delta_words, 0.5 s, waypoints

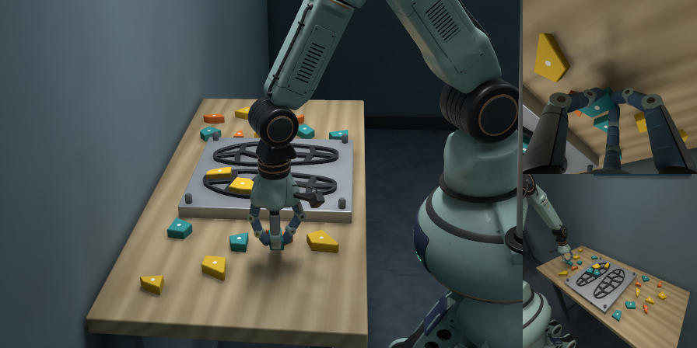R 1 731 1091, 0 100 0, -89 0 -45, 17, tips 0 -21 145, 10 4 141, -11 14 144. Base. Camera 784, -2 47 88, 100 4 0

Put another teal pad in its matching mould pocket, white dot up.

R right 29 up 30 away 126 ccw 35 close 15t500524487i487497494m517470481 B500500500
